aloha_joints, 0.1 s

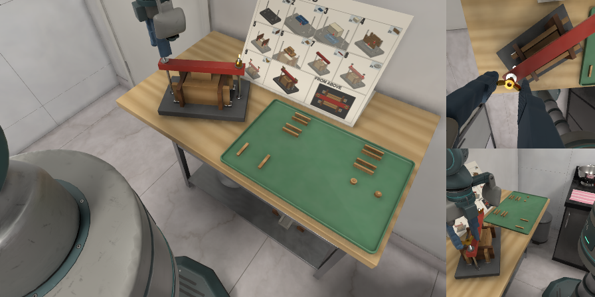R joints -16 43 103 0 34 -130, 562 150 992, 0 0 -100, -56 -83 0, 42. Torso joints 334. Camera 47 -293 1412, 53 29 -80, 43 -90 -5
[-0.275, 0.749, 1.794, -0.001, 0.595, -2.266, 0.47, 0.334]

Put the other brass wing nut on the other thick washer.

[-0.277, 0.753, 1.795, -0.001, 0.592, -2.265, 0.40, 0.334]
